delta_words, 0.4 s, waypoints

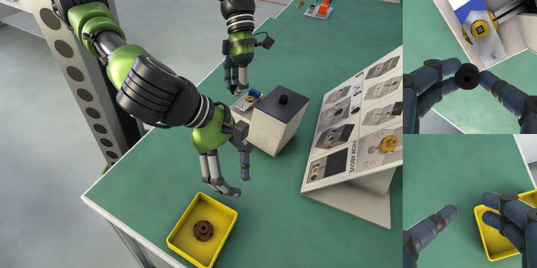R 69 391 237, 43 80 -42, -68 -3 -73, 24, tips 0 -21 145, 12 20 146, -12 20 146. L 91 385 519, 0 100 -1, 23 -1 -97, 17, tips 0 17 144, 12 -17 146, -12 -18 146. Base. Camera 522, 0 74 67, 100 0 0

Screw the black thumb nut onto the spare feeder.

R right 0t500500500m500499500 L right 19 down 7 near 28 tipaway 0 close 15t500491497i500508498m500507498 B500500500
